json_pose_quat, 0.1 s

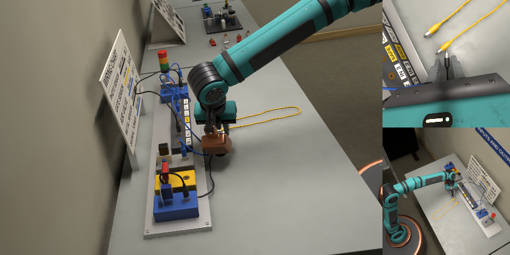R 650 -222 26, -23 -37 -90, -85 52 0, 26. Camera 1005 703 627, -24 -83 -50, -93 35 -14
{"arm": {"position": [0.650, -0.222, 0.026], "rotation": [0.196, 0.477, -0.850, 0.109], "gripper": 0.026}}

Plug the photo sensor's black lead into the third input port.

{"arm": {"position": [0.649, -0.222, 0.019]}}
